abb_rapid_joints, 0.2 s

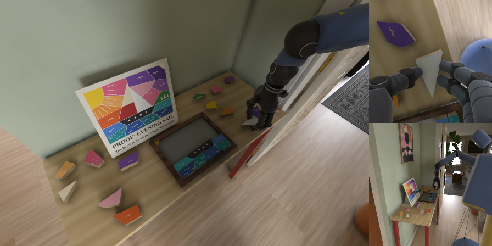R joints 112 39 -125 117 -64 5 -13, 672 -219 49, 0 0 -100, -100 4 0, 26, tips 0 -26 176, 15 24 178, -15 22 177. Torso joints 678. Base. Camera 308 216 629, 57 -21 -80, -26 -96 7
MoveAbsJ [112.0,38.8,-125.5,117.3,-64.0,5.4,-13.1], vmax, fine, tool0;
g_MoveTo 26.1;
Set_thumb [0.0,-25.6,176.0];
Set_index [15.2,24.0,178.1];
Set_middle [-15.2,21.8,177.1];
Set_torso [677.6];
Set_base [0.0,0.0,0.0];

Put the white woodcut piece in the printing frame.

MoveAbsJ [112.5,37.3,-123.6,117.7,-65.0,6.7,-4.1], vmax, fine, tool0;
g_MoveTo 11.1;
Set_thumb [0.0,-19.1,174.1];
Set_index [15.2,17.3,176.2];
Set_middle [-15.2,20.3,176.5];
Set_torso [679.1];
